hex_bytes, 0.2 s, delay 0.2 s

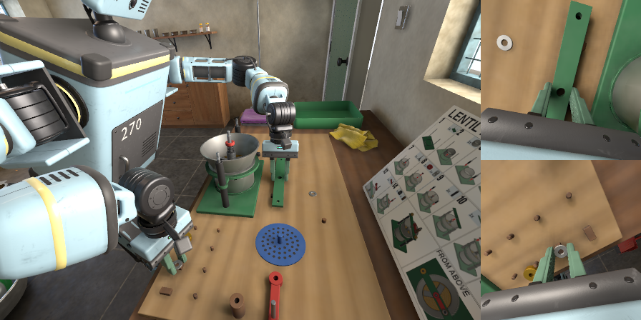R -181 432 287, 1 100 0, -52 0 -86, 22. L 94 433 581, -5 97 -25, -98 0 19, 32. Base. Camera 1265, -5 52 85, 100 9 0

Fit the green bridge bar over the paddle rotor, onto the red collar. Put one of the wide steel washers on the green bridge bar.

7FD7FA68E800800800FFF80A7FE68E800800800FFF800800800
